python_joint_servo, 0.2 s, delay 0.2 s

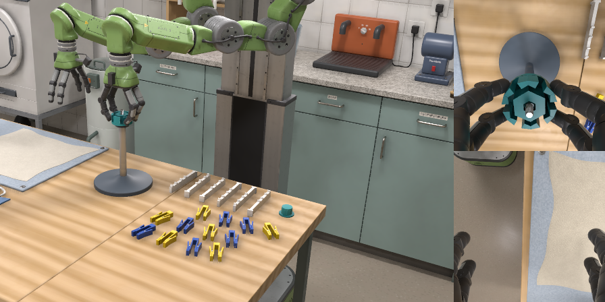R joints 46 -25 76 60 121 147 71, 346 -473 164, 0 0 -100, 100 7 0, 126, tips 18 -74 147, 18 74 147, -18 74 147, -18 -74 147. L joints -35 24 58 21 47 -130 -7, 528 -117 208, 0 0 -100, -1 100 0, 43, tips 19 30 146, 18 -29 146, -18 -29 146, -18 29 146. Torso joints 839. Base. Camera 1740 828 741, -83 -42 -38, -47 88 5
right.servo_j([0.807, -0.430, 1.334, 1.050, 2.114, 2.558, 1.234])
right.gripper.move(0.126)
right.move_thumb(0.018, -0.074, 0.147)
right.move_index(0.018, 0.074, 0.147)
right.move_middle(-0.018, 0.074, 0.147)
right.move_ring(-0.018, -0.074, 0.147)
left.servo_j([-0.611, 0.420, 1.020, 0.367, 0.823, -2.270, -0.124])
left.gripper.move(0.043)
left.move_thumb(0.019, 0.030, 0.146)
left.move_index(0.018, -0.029, 0.146)
left.move_middle(-0.018, -0.029, 0.146)
left.move_ring(-0.018, 0.029, 0.146)
torso.move(0.839)
base.move(0.000, 0.000, 0.000)

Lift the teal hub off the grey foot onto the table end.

right.servo_j([0.807, -0.435, 1.348, 1.040, 2.119, 2.553, 1.239])
left.servo_j([-0.610, 0.435, 1.043, 0.374, 0.876, -2.349, -0.072])
left.gripper.move(0.028)
left.move_thumb(0.019, 0.018, 0.143)
left.move_index(0.018, -0.010, 0.141)
left.move_middle(-0.018, -0.010, 0.140)
left.move_ring(-0.018, 0.010, 0.140)
torso.move(0.838)
